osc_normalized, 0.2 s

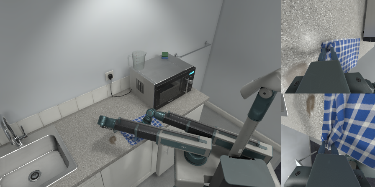R 195 579 941, -44 41 -80, 56 -57 -60, 17. L 300 732 943, 51 -34 -79, 57 -56 61, 16. Camera -704 448 2107, 78 9 -62, 12 -99 0

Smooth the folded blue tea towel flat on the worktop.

[-0.004, 0.011, 0.011, 0.005, 0.019, 0.000, 0.33, -0.006, 0.009, 0.008, -0.004, -0.023, 0.001, 0.60]
